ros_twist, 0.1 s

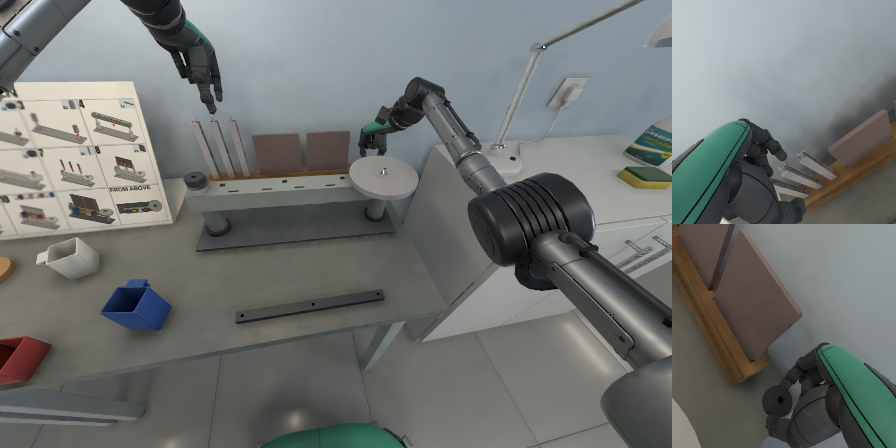R 783 -203 71, 0 -1 -100, 85 53 0, 18, tips 15 24 124, 15 69 125, 6 45 63, -10 41 57, -22 41 51. L 733 158 247, 0 0 -100, -100 -1 0, 31, tips 15 -15 124, 15 -78 125, 6 -43 74, -10 -40 66, -21 -39 60. Base. Head -8 30. Camera 216 -13 415, 67 -12 -73, -13 -99 4

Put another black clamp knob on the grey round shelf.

right_twist: {linear: {x: -0.014, y: -0.009, z: 0.112}, angular: {x: 0.00, y: 0.00, z: 0.00}}
right_gripper: {position: 0.003}
right_thumb: {thumb_x: 0.000, thumb_y: 0.000, thumb_z: 0.000}
right_index: {index_x: 0.000, index_y: 0.000, index_z: 0.000}
right_middle: {middle_x: 0.000, middle_y: 0.000, middle_z: 0.000}
right_ring: {ring_x: 0.000, ring_y: 0.000, ring_z: 0.000}
right_little: {little_x: 0.000, little_y: 0.000, little_z: 0.000}
left_twist: {linear: {x: 0.000, y: 0.000, z: 0.000}, angular: {x: 0.00, y: 0.00, z: 0.00}}
left_gripper: {position: 0.031}
left_thumb: {thumb_x: 0.000, thumb_y: 0.000, thumb_z: 0.000}
left_index: {index_x: 0.000, index_y: 0.000, index_z: 0.000}
left_middle: {middle_x: 0.000, middle_y: 0.000, middle_z: 0.000}
left_ring: {ring_x: 0.000, ring_y: 0.000, ring_z: 0.000}
left_little: {little_x: 0.000, little_y: 0.000, little_z: 0.000}
cmd_vel: {linear: {x: 0.000, y: 0.000}, angular: {z: 0.00}}
head: {pan: 0.00, tilt: 0.00}
